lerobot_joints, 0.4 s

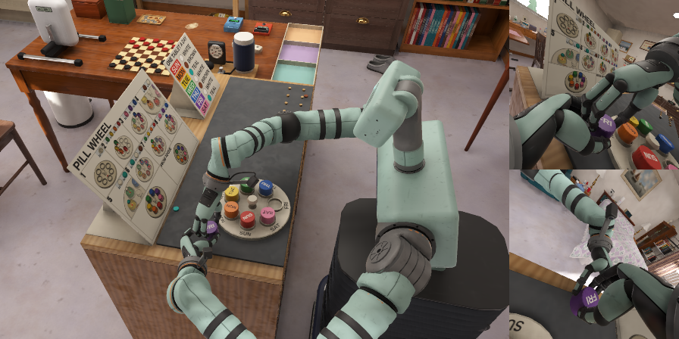R joints 103 13 -47 70 97 -92 33, 553 174 82, -1 -3 -100, 38 93 -3, 32, tips 12 17 104, 18 61 105, 3 62 105. L joints 51 68 -25 96 149 -61 37, 557 177 64, -39 -86 -32, -92 38 9, 31, tips 13 -17 105, 17 -60 105, 4 -61 105. Torso joints 113. Camera 325 713 881, 15 -68 -72, -98 -22 1
{"right_j1.pos": 102.9, "right_j2.pos": 12.8, "right_j3.pos": -46.8, "right_j4.pos": 70.3, "right_j5.pos": 97.4, "right_j6.pos": -92.3, "right_j7.pos": 32.6, "right_grip.pos": 40, "right_thumb_x.pos": 12.4, "right_thumb_y.pos": 16.8, "right_thumb_z.pos": 104.3, "right_index_x.pos": 17.8, "right_index_y.pos": 61.3, "right_index_z.pos": 105.5, "right_middle_x.pos": 2.8, "right_middle_y.pos": 61.7, "right_middle_z.pos": 105.4, "left_j1.pos": 51.2, "left_j2.pos": 68.2, "left_j3.pos": -25.0, "left_j4.pos": 96.2, "left_j5.pos": 148.6, "left_j6.pos": -60.9, "left_j7.pos": 36.6, "left_grip.pos": 38, "left_thumb_x.pos": 12.6, "left_thumb_y.pos": -17.2, "left_thumb_z.pos": 104.6, "left_index_x.pos": 16.8, "left_index_y.pos": -60.0, "left_index_z.pos": 105.3, "left_middle_x.pos": 3.7, "left_middle_y.pos": -60.9, "left_middle_z.pos": 105.0, "t1.pos": 113.2}

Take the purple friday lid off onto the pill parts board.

{"right_j1.pos": 103.5, "right_j2.pos": 12.7, "right_j3.pos": -46.7, "right_j4.pos": 69.8, "right_j5.pos": 97.8, "right_j6.pos": -92.6, "right_j7.pos": 32.6, "right_grip.pos": 21, "right_thumb_x.pos": 15.4, "right_thumb_y.pos": 42.7, "right_thumb_z.pos": 96.3, "right_index_x.pos": 16.7, "right_index_y.pos": 44.3, "right_index_z.pos": 100.5, "right_middle_x.pos": 3.5, "right_middle_y.pos": 52.1, "right_middle_z.pos": 102.5, "left_j1.pos": 51.2, "left_j2.pos": 68.2, "left_j3.pos": -25.1, "left_j4.pos": 96.3, "left_j5.pos": 148.4, "left_j6.pos": -60.7, "left_j7.pos": 36.7, "left_grip.pos": 19, "left_thumb_x.pos": 14.7, "left_thumb_y.pos": -47.2, "left_thumb_z.pos": 93.6, "left_index_x.pos": 17.2, "left_index_y.pos": -39.8, "left_index_z.pos": 98.9, "left_middle_x.pos": 4.0, "left_middle_y.pos": -49.7, "left_middle_z.pos": 101.1, "t1.pos": 113.2}
